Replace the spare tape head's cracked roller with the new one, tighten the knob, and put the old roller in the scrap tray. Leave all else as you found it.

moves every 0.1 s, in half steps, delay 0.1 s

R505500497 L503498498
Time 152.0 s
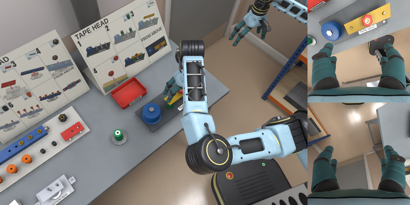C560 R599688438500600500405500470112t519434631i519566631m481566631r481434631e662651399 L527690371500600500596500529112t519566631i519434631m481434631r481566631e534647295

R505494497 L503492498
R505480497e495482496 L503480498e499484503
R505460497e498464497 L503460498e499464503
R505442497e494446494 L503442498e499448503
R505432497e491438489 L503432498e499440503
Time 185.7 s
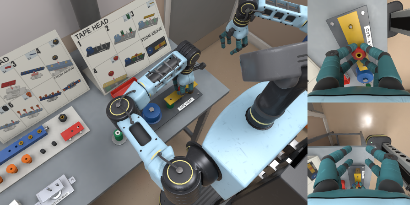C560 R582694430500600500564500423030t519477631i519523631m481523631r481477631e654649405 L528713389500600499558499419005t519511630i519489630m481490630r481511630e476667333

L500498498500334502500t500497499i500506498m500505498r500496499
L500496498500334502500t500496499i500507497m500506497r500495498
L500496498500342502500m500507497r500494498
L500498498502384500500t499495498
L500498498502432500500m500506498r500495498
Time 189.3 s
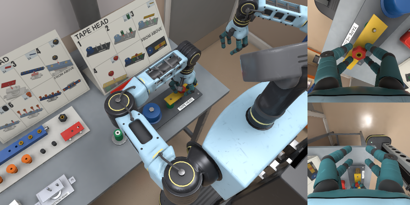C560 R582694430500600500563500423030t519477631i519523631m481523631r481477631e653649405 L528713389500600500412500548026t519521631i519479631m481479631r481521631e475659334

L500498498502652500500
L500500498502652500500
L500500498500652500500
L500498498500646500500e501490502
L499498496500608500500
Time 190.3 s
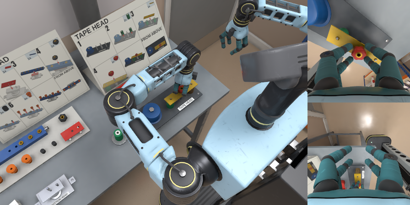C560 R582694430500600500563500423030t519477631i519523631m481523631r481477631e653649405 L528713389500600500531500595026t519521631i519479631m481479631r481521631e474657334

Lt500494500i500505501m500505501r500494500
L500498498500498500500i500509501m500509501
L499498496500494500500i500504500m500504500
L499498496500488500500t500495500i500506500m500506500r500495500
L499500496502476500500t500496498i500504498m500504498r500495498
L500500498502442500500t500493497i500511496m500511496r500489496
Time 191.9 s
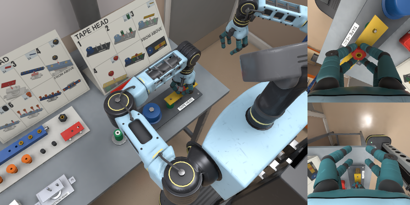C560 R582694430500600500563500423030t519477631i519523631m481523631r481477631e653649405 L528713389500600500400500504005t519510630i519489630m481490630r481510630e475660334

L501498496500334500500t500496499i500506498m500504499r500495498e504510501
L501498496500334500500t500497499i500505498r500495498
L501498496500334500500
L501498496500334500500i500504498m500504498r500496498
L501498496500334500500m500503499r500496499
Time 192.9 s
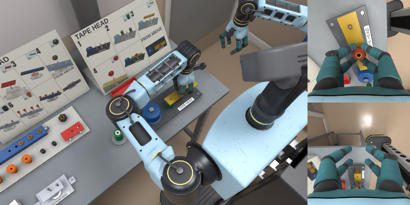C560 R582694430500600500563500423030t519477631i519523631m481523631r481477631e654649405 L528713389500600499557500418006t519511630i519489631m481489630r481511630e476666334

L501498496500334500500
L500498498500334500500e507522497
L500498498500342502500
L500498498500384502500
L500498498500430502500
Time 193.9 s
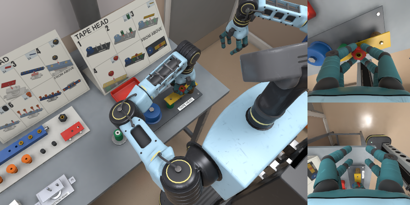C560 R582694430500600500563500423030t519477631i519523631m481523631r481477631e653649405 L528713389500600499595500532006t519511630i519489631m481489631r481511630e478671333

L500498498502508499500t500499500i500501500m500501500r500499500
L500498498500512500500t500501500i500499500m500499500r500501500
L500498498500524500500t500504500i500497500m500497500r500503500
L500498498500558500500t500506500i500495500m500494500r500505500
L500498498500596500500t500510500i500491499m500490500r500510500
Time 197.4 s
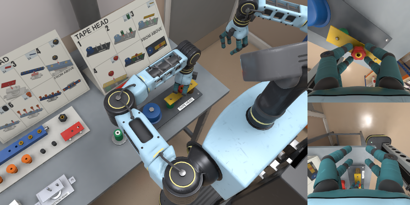C560 R582694430500600500563500423030t519477631i519523631m481523631r481477631e653649405 L528713389500600499533500594026t519521631i519479631m481479631r481521631e475657334

Lt500494500i500504500m500505500r500495500
Lr500491500
Li500504500m500505500r500496500
Lt500495500i500504500m500505500r500496500
Li500504500m500505500r500496500
Li500504500
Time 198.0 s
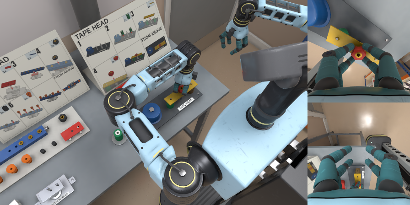C560 R582694430500600500563500423030t519477631i519523631m481523631r481477631e653649405 L528713389500600500533500594014t519514631i519484631m481485631r481515631e475657334

Lt500498499i500501499m500502499r500499499
Lt500494498i500506498m500507498r500494498
L499500496500494500500i500507497m500507497
L499498496500456500500t500494498i500508498m500508497r500493498e501496502
L501498496502410500500i500506498r500495498
L501498496502374500500i500504499m500505498
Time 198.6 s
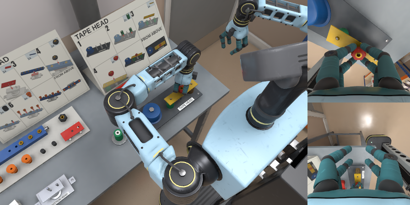C560 R582694430500600500563500423030t519477631i519523631m481523631r481477631e653649405 L528713389500600499523500597006t519510631i519488630m481489630r481511630e475657334

L501498496500356500500t499496499i500503499r500497499
L501498496500350500500m500504499
L500498498500346500500e502504500
L501498496500346500500t500497499i500502500m500503499r500497499
L501498496500346500500t500498499i500501500m500502499r500499500
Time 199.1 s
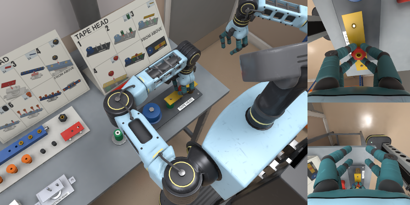C560 R582694430500600500563500423030t519477631i519523631m481523631r481477631e653649405 L528713389500600500434500575006t519511631i519488630m481489631r481511630e475658334

L501498496500346500500i500499500m500501499
L500498498500346500500t500499499m500501500r500501500
L500498498500344500500m500501500
L501498496500344500500e504510501
L501498496500344500500t499496499i500502500m500503499r500497499
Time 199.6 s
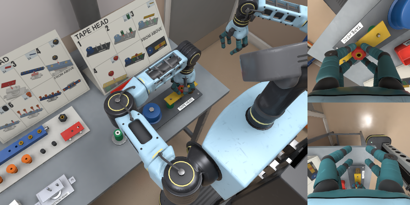C560 R582694430500600500563500423030t519477631i519523631m481523631r481477631e653649405 L528712389500600500402500482008t519511631i519487630m481488631r481512630e475661334

L500498498500346500500t499495498i500504498m500505498r500495498
L500498498500346500500i500505498m500506498r500494498
L501498496500346500500m500505498r500495498e502514499
L501498496500346500500t500496499i500502500m500504499r500496499
L500498498500346500500r500497499
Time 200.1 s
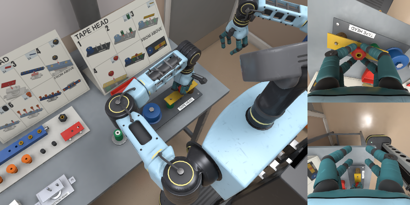C560 R582694430500600500563500423030t519477631i519523631m481523631r481477631e653649405 L528712389500600500465500406006t519511631i519488630m481489630r481511630e476663334

L500498498500346500500e502512499
L500498498500346500500t500497499i500502499m500503499r500498499
L500498498500346500500t500498499i500501499m500502499r500499499
L500498498500346500500i500500499m500501500
L500498498500346500500t500499499i500499500r499500500
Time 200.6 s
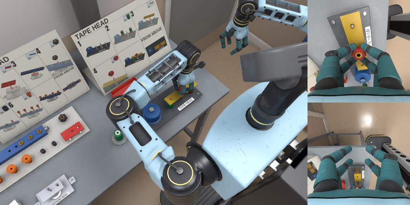C560 R582694430500600500563500423030t519477631i519523631m481523631r481477631e653649405 L528712389500600499562499422007t519511631i519488630m481488631r481511630e476666334

L501498496500346502500m500500499e506516499
L501496496500344502500i500502500m500502499r500498500
L499494496500352502500t499497499i500505499m500504498r500496499
L499494498500390500500t499496499i500507498m500507498r500494498
hold
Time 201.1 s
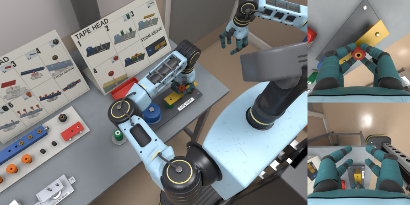C560 R582694430500600500563500423030t519477631i519523631m481523631r481477631e653649405 L528712389500600499599500512006t519510630i519488630m481488631r481511630e477670333

Li500505498m500506498r500495498
L501498496t500497499i500503499m500504498r500497499
L501498496t500498499i500501499m500502499r500498499
Lt500499500r500499500
L499496498i500500499m500501500r500501500
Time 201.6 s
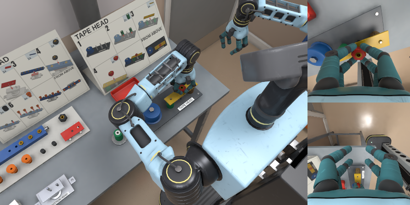C560 R582694430500600500563500423030t519477631i519523631m481523631r481477631e653649405 L528711389501600499595499530006t519510631i519487630m481489631r481511630e478670333

L499480498t499500500i500501500m500501500
L496460499501502502500
L485446511502520500500i500500501e497460512
L470442524500542500500m500501499e491442510
L444456544500576500500e491438510
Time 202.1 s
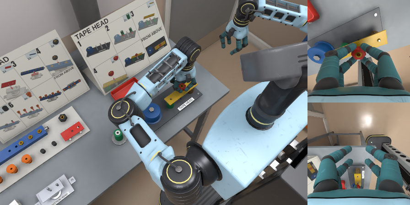C560 R582694430500600500563500423030t519477631i519523631m481523631r481477631e653649405 L527706390500600500597500526008t519511631i519487631m481488631r481512630e477666334

L426474561500602500500i500501499e496446509
L414490570500622500500t500498499i500502499r500499500e502458509
L411502572502630500500m500503499r500498499
L419516565502630499500t500497499i500504499m500504499r500497499
L429532557502620499500t500497499i500505498m500505498r500496498
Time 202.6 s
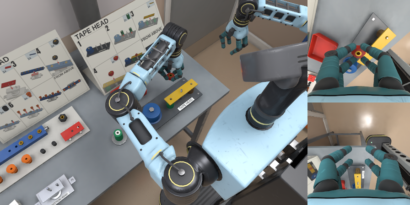C560 R582694430500600500563500423030t519477631i519523631m481523631r481477631e653649405 L513702402500600499590499457008t519511631i519487631m481488631r481512630e477658336

L442556546502588500500t500496499i500506498m500506498r500495499
L455578535i500505498r500496499
L470586522i500504499
L483584510t500497499i500503499m500504499r500497499
L493574503t500498499i500501499m500502499r500499499
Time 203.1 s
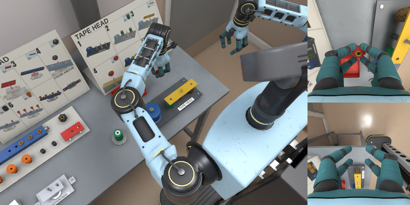C560 R582694430500600500563500423030t519477631i519523631m481523631r481477631e654649405 L503714411500600498561499421006t519510631i519488630m481489630r481511630e481662338

L499566498t500499500i500501500m500501500
L501560496i500501500r500501500
L501558496i500501500m500501500
L501554496t499499500
L501548496i500500499m500501500
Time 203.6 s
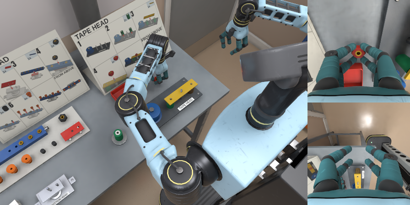C560 R582694430500600500563500423030t519477631i519523631m481523631r481477631e654649405 L503727411500600499561499421007t519510631i519487631m481488631r481512630e483667337

L499534496t499500500
Lm500500499
Li500500501
L499504498
Lt500499499i500501500m500502500
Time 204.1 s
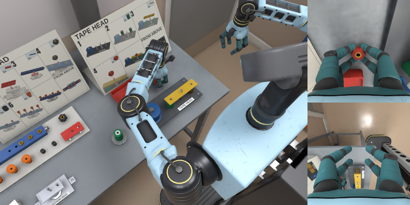C560 R582694430500600500563500423030t519477631i519523631m481523631r481477631e653649405 L503732411500600499561500421008t519511631i519486630m481487630r481512630e484669337

Li500502499r500499500
hold
Lt500504500i500496500m500496500r500504500
Lt500515501i500486501m500486501r500514501
Lt500522501i500480501m500479501r500521501
Lt500519500m500481500
Li500489500m500488500r500512500
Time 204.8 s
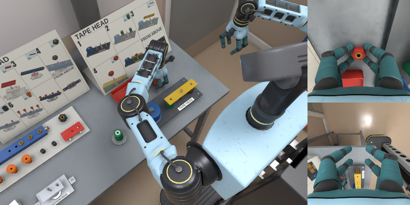C560 R582694430500600500563500423030t519477631i519523631m481523631r481477631e653649405 L503733411500600499561500421037t519527632i519474631m481475631r481526631e484669337

hold
hold
L501494496
L501476496
L501454496
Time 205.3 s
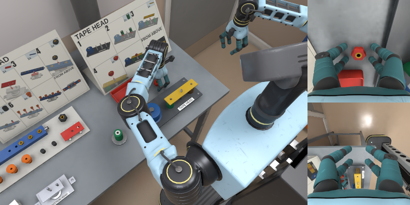C560 R582694430500600500563500423030t519477631i519523631m481523631r481477631e653649405 L503732411500600499561500421051t519534631i519466631m481467631r481534631e483669337

L499426498
L501406496
L503390495
L513384487e485446501
L537392464e479454495
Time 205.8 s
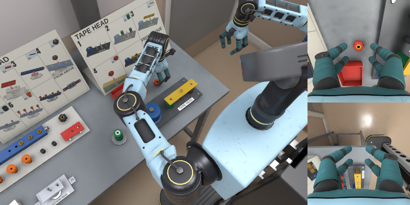C560 R582694430500600500563500423030t519477631i519523631m481523631r481477631e653649405 L503717411500600500561500421051t519534631i519466631m481466631r481534631e480662337

L566408439500498500500
L592440417500496500500
L605470404
L607504404498496500500
L597530412498496500500
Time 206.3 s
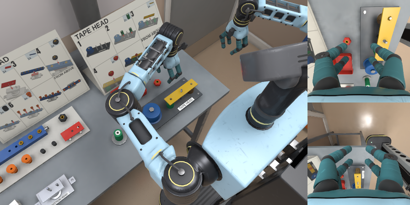C560 R582694430500600500563500423030t519477631i519523631m481523631r481477631e654649405 L517703399499600501562501422051t519534631i519466631m481466631r481534631e476660335

L571552435
L543564459
L519568480497498497500
L506560491
L501542494
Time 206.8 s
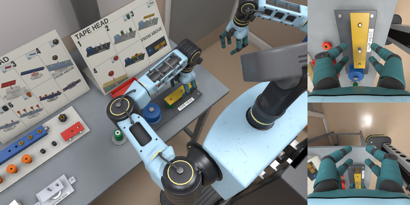C560 R582694430500600500563500423030t519477631i519523631m481523631r481477631e653649405 L528713389499600500564500423051t519534631i519466631m481466631r481534631e477667333

L501522496
hold
hold
hold
hold
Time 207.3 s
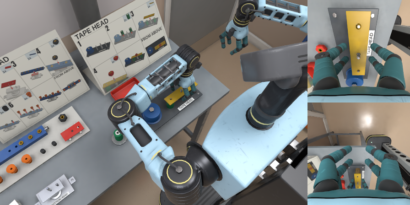C560 R582694430500600500563500423030t519477631i519523631m481523631r481477631e653649405 L528717389500600499564499423051t519534631i519466631m481466631r481534631e477669333

Lt500488500i500512500m500512500r500488500
hold
Lt500488500i500512500m500512500r500488500
Lt500500499i500502499m500502499r500498499
Lt500494498i500511497m500511497r500490497
L499500498t500488495i500521492m500521492r500481493
Lt500484495i500524491m500525491r500476491
hold
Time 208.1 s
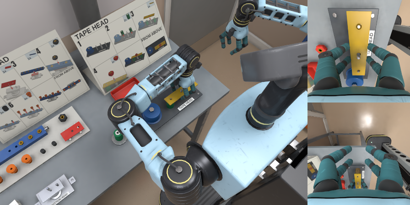C560 R582694430500600500563500423030t519477631i519523631m481523631r481477631e653649405 L528718389500600499564499423034t519525630i519475631m481475631r481525631e477669333

L499494498502500500500m500523492
L499488498
L499482498502500499500
L499478496e496488501
L499480496502506499500e495482503
L499486498500518500500e499486504
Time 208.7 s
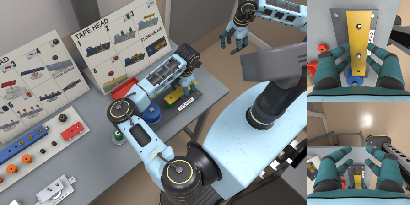C560 R582694430500600500563500423030t519477631i519523631m481523631r481477631e653649405 L528715389500600500564500423034t519525630i519475631m481475631r481525631e476667333

L499492498500540500500e499486504
L500496498500570500500
L500498498500600500500
L499498498500626500500
L499498498500642500500
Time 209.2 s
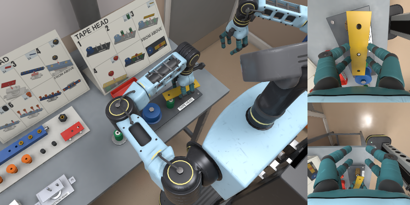C560 R582694430500600500563500423030t519477631i519523631m481523631r481477631e653649405 L528714389500600500530500404034t519525630i519475631m481475631r481525631e475665333

L501498496500650498500
L501498496500644498500
L499498496500630500500e498484501
L499500498500602500500
L499504498500570500500
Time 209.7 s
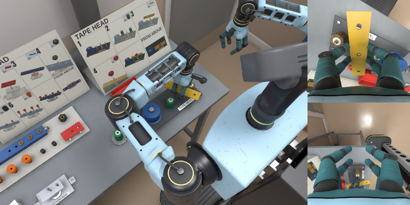C560 R582694430500600500563500423030t519477631i519523631m481523631r481477631e653649405 L528714389501600500441500420034t519525630i519475631m481475631r481525631e475663334

L500510498500540500500
L500516498
L500518498
L499516498
L499510496
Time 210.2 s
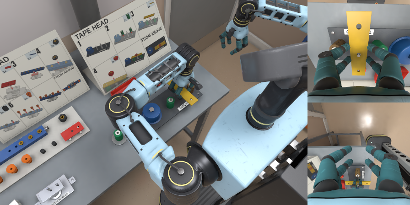C560 R582694430500600500563500423030t519477631i519523631m481523631r481477631e653649405 L528717389500600499423500436034t519525630i519475631m481475631r481525631e475663334

hold
hold
L500500498
hold
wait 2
R487500487 Lt500493498i500512497m500512497r500488497
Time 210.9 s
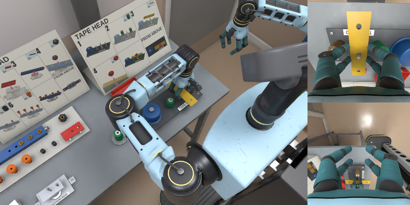C560 R582694430500600500564500423030t519477631i519523631m481523631r481477631e653649405 L528718389500600499423500436034t519525630i519475631m481475631r481525631e475664334

R469502474 L499496498t500499500i500499500m500499500r500499500
R443506454 L499478498t500502500i500498500m500498500r500502500
R422508438 L497454495500502500500t500504500i500496500m500496500r500504500
R407510425 L486426489500504500500t500504500
R398510418 L471412477500510500500
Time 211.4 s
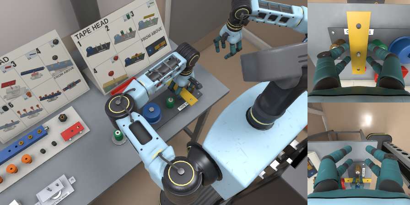C560 R571695422500600500563500423030t519477631i519523631m481523631r481477631e646650411 L528712389500600499423500436042t519529631i519471631m481471631r481529631e475661334

R393510413e396508558 L439428455500520500500i500498500m500498500r500502500
R391512413 L409454433500530500500t500501500e422480428
R391512413 L386478418500536500500e411490405
R393516413 L375490411500538500500r500501500e411494389
R407532423 L374496407498540500500e418494378
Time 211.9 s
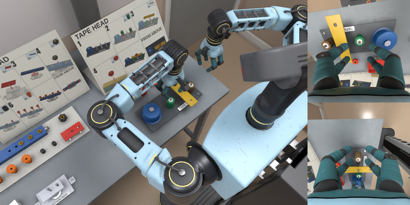C560 R550698407500600500564500423030t519477631i519523631m481523631r481477631e625652422 L511703378501600501413501451045t519530631i519469631m481470631r481530631e461658320

R424548437 L372500406498540500500t500501501
R452558458 L372500406498540501500
R474554478 L374500407498540501500
R492538490 L374500407498542501500
L374500407498542501500
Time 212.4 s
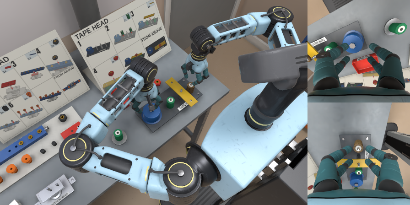C560 R540707399500600500563500423030t519477631i519523631m481523631r481477631e613656423 L486703361501600500403501476046t519531631i519469631m481469631r481531631e449657294

L372502406498542501500
L376508409498540501500
L397534424498532501500
L423562443498524501500
R502500500 L455576465e507510454
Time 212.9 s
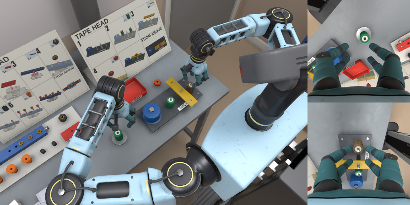C560 R540708398500600500563500423030t519477631i519523631m481523631r481477631e613657423 L465707345501600500400501500046t519531631i519469631m481469631r481531631e448657271

L477572482
L492548492
hold
hold
L502502499
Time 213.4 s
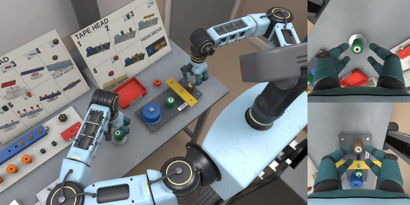C560 R540708399500600500563500423030t519477631i519523631m481523631r481477631e613656423 L461716343500600499400500503046t519531631i519469631m481469631r481531631e448658268

hold
hold
hold
hold
L504498501
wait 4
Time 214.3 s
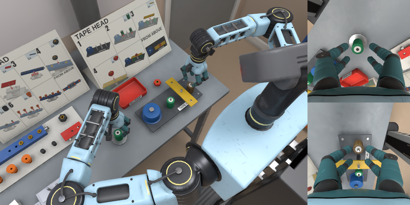C560 R540708399500600500563500423030t519477631i519523631m481523631r481477631e613656423 L462716343500600499400500503046t519531631i519469631m481469631r481531631e448658268

R500514498 L505516497502500500500t500494500i500505500m500505500r500495500
R499532498 L507532497504500501500
R499552498500500498500 L507544497t500494500i500505500m500505500r500495500
R499562498 L507544497t500496500i500505500m500505500r500495500
R500560498 L504532499t500495499i500506499m500506499r500494499
R500552498 Lt500498500i500503500m500503500r500497500
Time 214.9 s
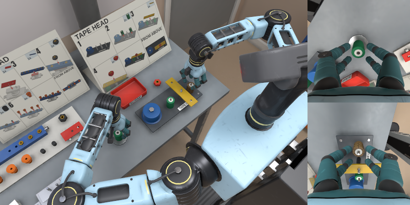C560 R540716398501600500563499423030t519477631i519523631m481523631r481477631e612660423 L462722343500600500400500503033t519524632i519475631m481475631r481525631e449661268

R502534499 Lm500501500r500499500
R502518499 Lt500501500
hold
L500500498
hold
